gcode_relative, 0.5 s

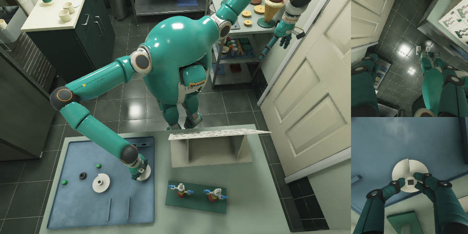R 332 -462 44, 0 0 -100, -57 82 0, 16, tips 0 -16 145, 12 16 146, -12 17 147. L 300 321 360, 0 0 -100, 0 -100 0, 126, tips 0 75 145, 12 -74 147, -12 -74 147. Base. Camera 636 -428 939, -44 26 -86, 56 83 -3

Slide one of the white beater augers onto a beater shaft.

T1 G91 G1 X-0.3 Y-1.0 Z16.8 A0.0 B0.0 C0.0 S0.8
T1 M100 (middle) 0.0 -1.0 -1.3
